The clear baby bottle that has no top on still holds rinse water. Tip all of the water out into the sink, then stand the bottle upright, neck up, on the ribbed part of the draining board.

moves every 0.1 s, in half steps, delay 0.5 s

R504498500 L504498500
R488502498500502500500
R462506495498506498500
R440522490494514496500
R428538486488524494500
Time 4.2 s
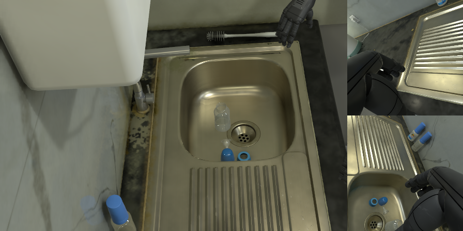C550 R557746521499600500426500433081t513490603i518589604m503589605r489590602l476588586e625699592 L572750413501600500573499568081t513510603i518411604m503410605r489410602l476412586e659710395

R426556486486532492500
R426570490482538491500
R428582492482540491500
R426592496480540491500
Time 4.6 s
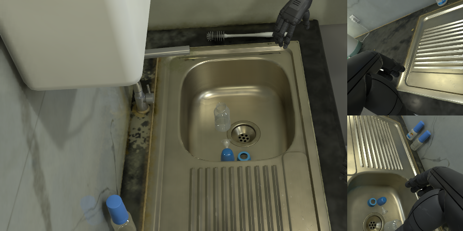C550 R552748521501600499424500435081t513490603i518589604m503589605r489590602l476588586e619698591 L573750413501600500573499568081t513510603i518411604m503410605r489410602l476412586e659710395

R426600500480540493500e425524470
R426604504480540493500
R428606512480540495500
R429606520480538495500
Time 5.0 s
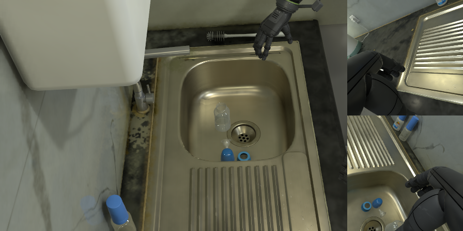C550 R539759518506599489412500452081t513490603i518589604m503590605r489590602l476588586e608699586 L572750413501600500573499568081t513510603i518411604m503410605r489410602l476412586e659710395

R431604532478538497500
R433602544478540497500
R438594558478540499500
R444588570478540501500
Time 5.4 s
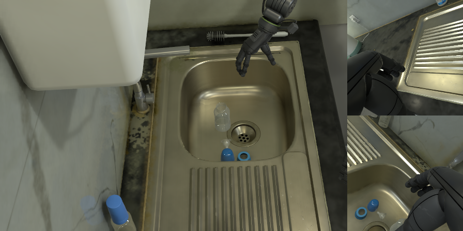C550 R525776518507597476404501473081t513490603i518589604m503590605r489590602l476588586e595705582 L572750413501600500573499568081t513510603i518411604m503410605r489410602l476412586e659710395

R452578578478536505500
R461568581480532507500
R470562575484524507500
R480560565
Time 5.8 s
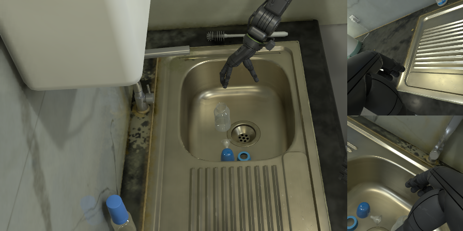C550 R513794524503592462400502496081t513490603i518589604m503590605r489590602l476588586e587717582 L572750413501600500573499568081t513510603i518411604m503410605r489410602l476412586e659710395

R487560544496506502500
R493558522
R496544508
R500524500
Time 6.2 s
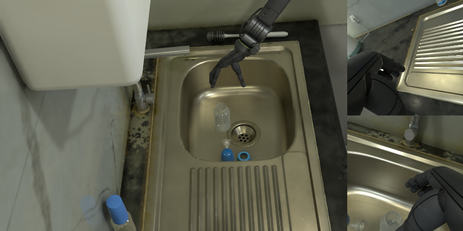C550 R505807537493587451401500515081t513490603i518589604m503590605r489590602l476588586e586726582 L572750413501600500573499568081t513510603i518411604m503410605r489410602l476412586e659710395

hold
hold
hold
hold
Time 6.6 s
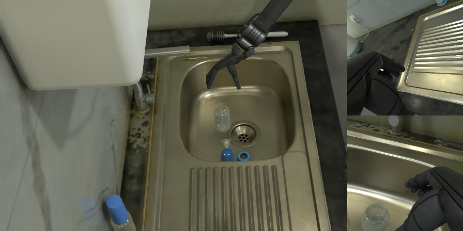C550 R503817542492586450401500517081t513490603i518589604m503590605r489590602l476588586e583733581 L572750413501600500573499568081t513510603i518411604m503410605r489410602l476412586e659710395

hold
R502516492
R499534482498502500500
R497550472
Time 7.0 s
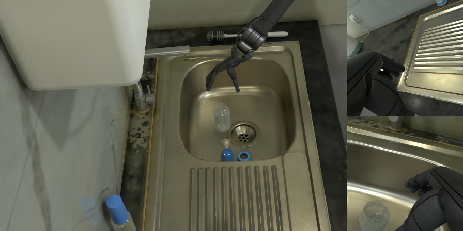C550 R502818542491586450401500517081t513490603i518589604m503590605r489590602l476588586e583734581 L572750413501600500573499568081t513510603i518411604m503410605r489410602l476412586e659710395

R495554468
R495556468e483554475 Le496500502
R497556468e487560476
R499552470e485546470
R501552474e487546472
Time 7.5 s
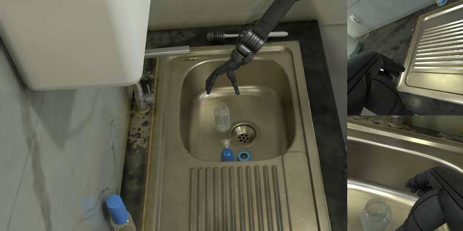C550 R502823540492586449402501517081t513490603i518589604m503590605r489590602l476588586e582739580 L572750413501600500573499568081t513510603i518411604m503410605r489410602l476412586e659710395

R499542474
R501534478
R504522486
R504512494
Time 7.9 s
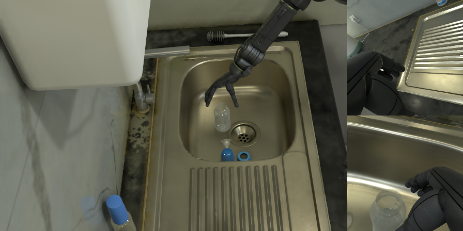C550 R501833534492586449402501518081t513490603i518589604m503590605r489590602l476588586e580748576 L572750413501600500573499568081t513510603i518411604m503410605r489410602l476412586e659709395

hold
hold
hold
hold
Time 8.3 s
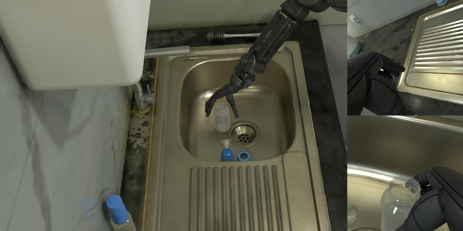C550 R500839531491586449402501518081t513490603i518589604m503590605r489590602l476588586e578753573 L572750413501600500573499568081t513510603i518411604m503410605r489410602l476412586e659710395

hold
R506496500
R506494502
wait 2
R504498500
hold
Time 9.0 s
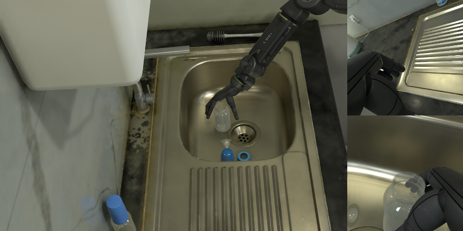C550 R500840530491586449402500518081t513490603i518589604m503590605r489590602l476588586e578755572 L572750413501600500573499568081t513510603i518411604m503410605r489410602l476412586e659710395

Rm500499500
Rt500504501i500495501m500495500r500495500l500497502
hold
Rt500504501i500494501m500495500r500495500l500497502
Rt500506500i500495500m500495500r500495500l500496502
Rt500506500i500495500m500495500r500495500
Ri500496500m500495500r500495500l500497502
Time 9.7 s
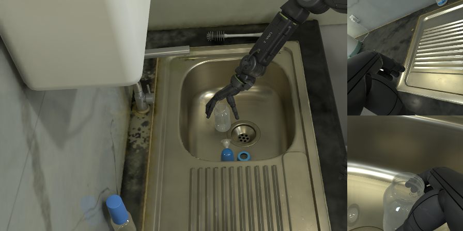C550 R500840530491586449402500518081t513491604i518588605m503588605r490589602l476587586e579755572 L572750413501600500573499568081t513510603i518411604m503410605r489410602l476412586e659710395

Rt500505500i500496500m500495500r500495500
Rt500506500i500496500m500495500r500495500l501497501
Rt500506500i500496500m500495500r500495500l500495502
Rt500505500i500496500m500495500r500495500l500494501
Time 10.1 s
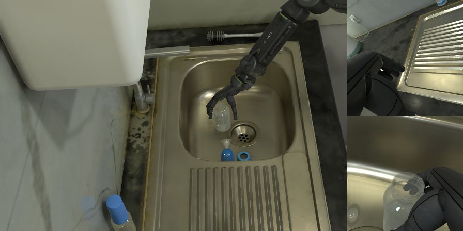C550 R500840530491586449402500518070t513498605i518580605m503581605r490581602l476582589e579755572 L572750413501600500573499568081t513510603i518411604m503410605r489410602l476412586e659710395

Rt500505500i500496500m500495500r500495500l500495501
Rt500505500i500496500m500495500r500495500l500496500
Rt500505500i500495500m500501500r500495500l500499499
Rt500499500r500495500l499502499
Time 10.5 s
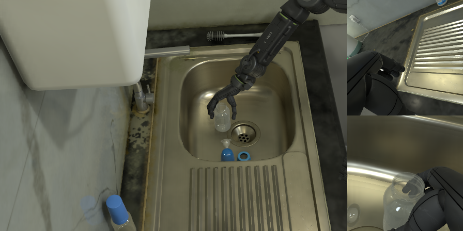C550 R500840530491586449402500518058t513504604i518575605m503575605r490575602l477577591e579755572 L572750413501600500573499568081t513510603i518411604m503410605r489410602l476412586e659710395

R504488498t500508500m500497500l499499498
R504470496t501523497i500489499m500492499
R502454486502498502500t503536490i500483497m500489498
R501448474506494506500t503537489i499480497m500489498r500494499
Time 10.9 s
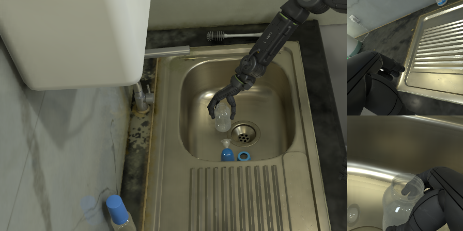C550 R500840530491586449402500518050t513508604i518571605m503572605r490569602l478568593e579755572 L572750413501600500573499568081t513510603i518411604m503410605r489410602l476412586e659710395

R499454466514488512500t503537488i499478496m500486497l500499500
R497466466525484517500l500498500
R493480466531482521500r501494499
R491488466535480523500
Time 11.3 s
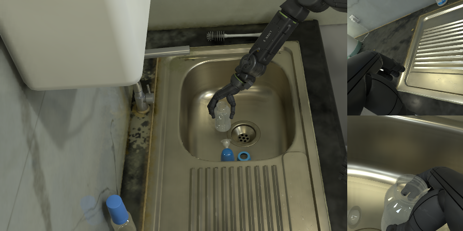C550 R500836529491586449402500518047t513511605i518570605m503571605r490567602l477567592e578751573 L572750413501600500573499568081t513510603i518411604m503410605r489410602l476412586e659710395

R491492466535480525500
R491494468537480525500
R491494470537480525500e485510476
R491494472537482525500
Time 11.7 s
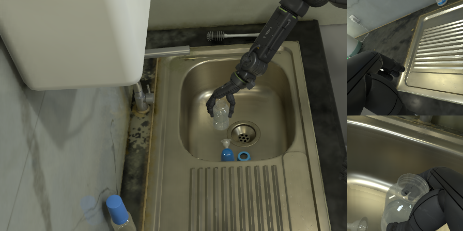C550 R499830524487590459401490509046t513512605i518570605m503571605r489566602l477565592e577748573 L572750413501600500573499568081t513510603i518411604m503410605r489410602l476412586e659710395

R491492476537482525500
R491492478539484525500
R491490482539484525500
R491488484539486527500t501536488m501486497
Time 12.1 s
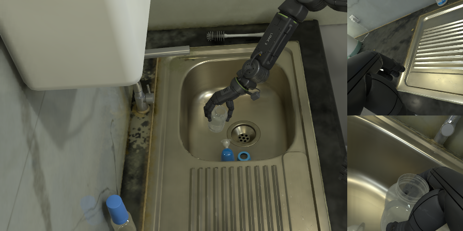C550 R497830519477595478403475493046t514512605i518570605m503571605r489565602l477565592e575750570 L572750413501600500573499568081t513510603i518411604m503410605r489410602l476412586e659710395

R492486488539486527500
R494484490539488527500
R494484492539488527500
R494482496539488527500
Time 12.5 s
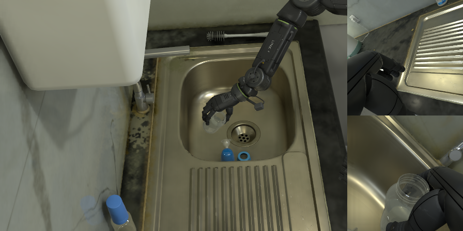C550 R494829516465594496409465477046t514512605i518570605m503571605r489565602l477565592e574752566 L572750413501600500573499568081t513510603i518411604m503410605r489410602l476412586e659709395

R494478500539490527500
R496476502539490527500t500536488
R496476504539490527500
R496476504539492527500
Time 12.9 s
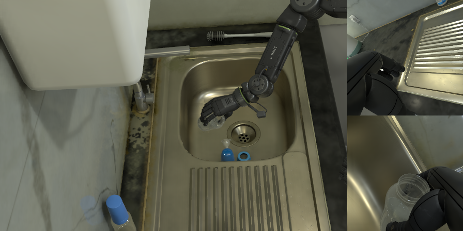C550 R492827514450585514418458461046t514512605i518570605m503571605r489565602l477565592e573754564 L572750413501600500573499568081t513510603i518411604m503410605r489410602l476412586e659709395

R496474504539492529500
R498472504539492529500
R498472504539492529500
R498472504539494529500e494504486
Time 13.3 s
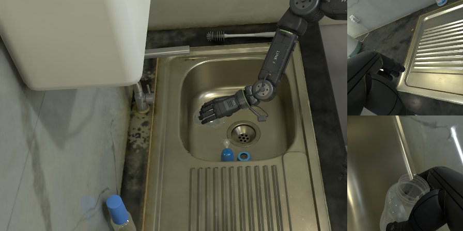C550 R490824515438573527427457448046t514512605i518570605m503571605r489565602l477565592e572755563 L572750413501600500573499568081t513510603i518411604m503410605r489410602l476412586e659709395

R498472504539494529500
R498470504539494529500
R500470504537494529500
R500470504537494531500
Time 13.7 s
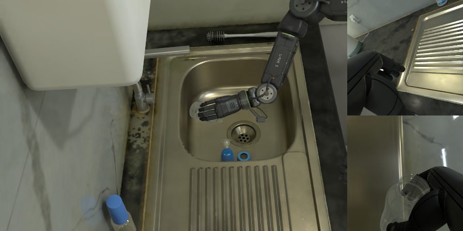C550 R488818516424551540438460433046t513512605i518570605m503571605r489565602l477565592e572756562 L572750413501600500573499568081t513510603i518411604m503410605r489410602l476412586e659709395

R502470502539496531500
R502470500539496531500
R502470500539496529500
R502470502537496529500
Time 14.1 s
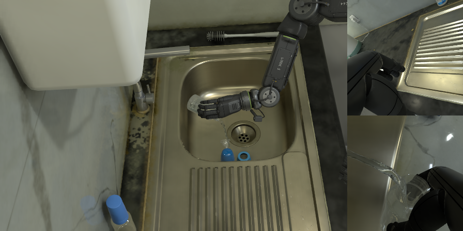C550 R487813517415528546447467422046t513512605i518570605m503571605r489565602l477565592e571756560 L572750413501600500573499568081t513510603i518411604m503410605r489410602l476412586e659709395

R502470502537496529500
R502472502537496531500
R504472502535496529500
R504476502531496525500
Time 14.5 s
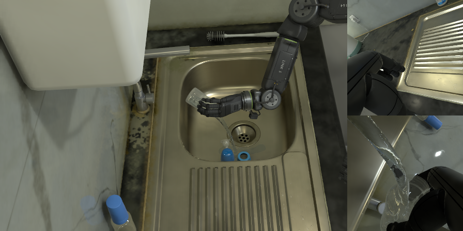C550 R487807518411501547455477414046t513512605i518570605m503571605r489565602l477565592e571758559 L572750413501600500573499568081t513510603i518411604m503410605r489410602l476412586e659709395

R504476504527496521500
R500474506523498519500
R500476506517498515500e496494496
R500484504
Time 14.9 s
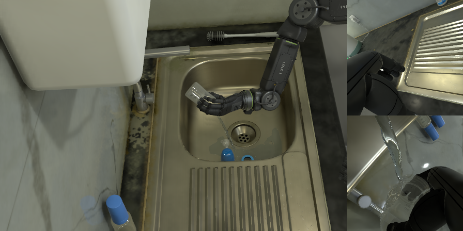C550 R487802518412476542460489409046t513512605i518570605m503571605r489565602l477565592e571759559 L572750413501600500573499568081t513510603i518411604m503410605r489410602l476412586e659709395

R502492502504500504500
hold
hold
hold
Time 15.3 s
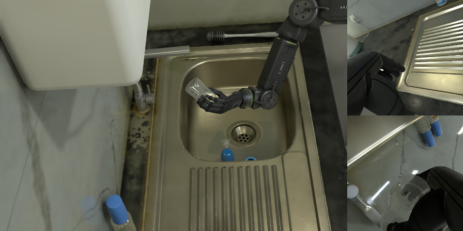C550 R487798518415460536462497407046t513512605i518570605m503571605r489565602l477565592e571758559 L572750413501600500573499568081t513510603i518411604m503410605r489410602l476412586e659709395

hold
hold
hold
hold
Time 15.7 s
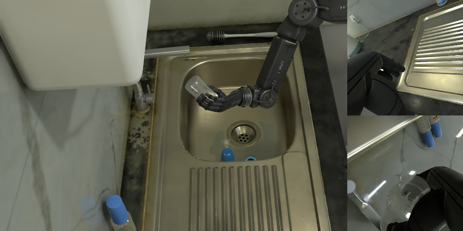C550 R487797519416458535462498407046t513512605i518570605m503571605r489565602l477565592e571758559 L572750413501600500573499568081t513510603i518411604m503410605r489410602l476412586e659710395

hold
hold
hold
hold
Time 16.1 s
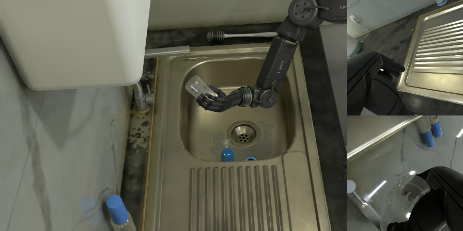C550 R487797519416458535462498407046t513512605i518570605m503571605r489565602l477565592e571758559 L572750413501600500573499568081t513510603i518411604m503410605r489410602l476412586e659710395

hold
hold
hold
hold
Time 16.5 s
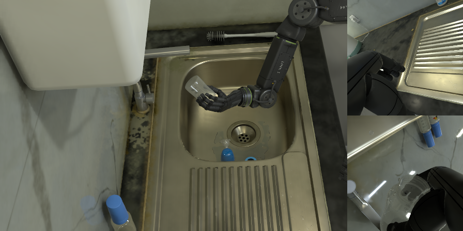C550 R487797519416458535462498407046t513512605i518570605m503571605r489565602l477565592e571758559 L572750413501600500573499568081t513510603i518411604m503410605r489410602l476412586e659710395

hold
hold
hold
hold
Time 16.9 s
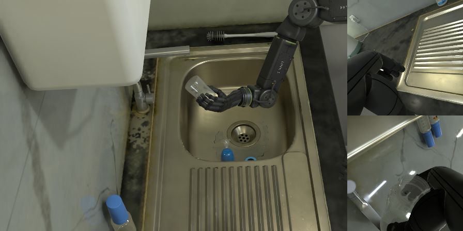C550 R487797519416458535462498407046t513512605i518570605m503571605r489565602l477565592e571758559 L572750413501600500573499568081t513510603i518411604m503410605r489410602l476412586e659710395

hold
hold
hold
hold
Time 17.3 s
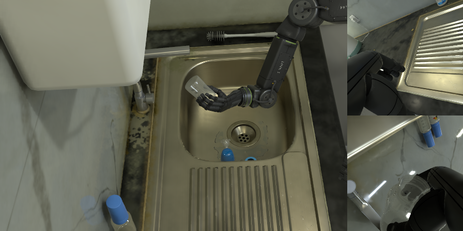C550 R487797519416458535462498407046t513512605i518570605m503571605r489565602l477565592e571758559 L572750413501600500573499568081t513510603i518411604m503410605r489410602l476412586e659710395

hold
hold
hold
hold
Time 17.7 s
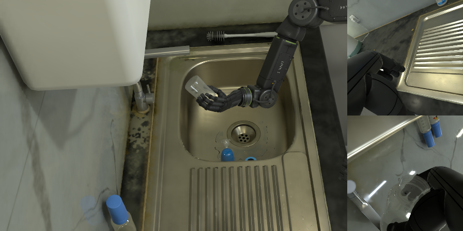C550 R487797519416458535462498407046t513512605i518570605m503571605r489565602l477565592e571758559 L572750413501600500573499568081t513510603i518411604m503410605r489410602l476412586e659710395

hold
hold
hold
hold
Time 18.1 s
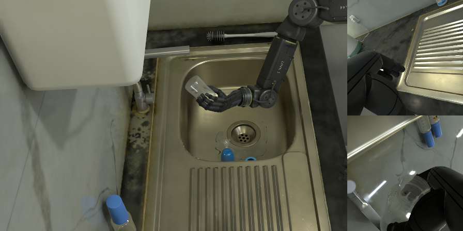C550 R487797519416458535462498407046t513512605i518570605m503571605r489565602l477565592e571758559 L572750413501600500573499568081t513510603i518411604m503410605r489410602l476412586e659710395

hold
hold
R504472498498500496500
R504446496494500490500
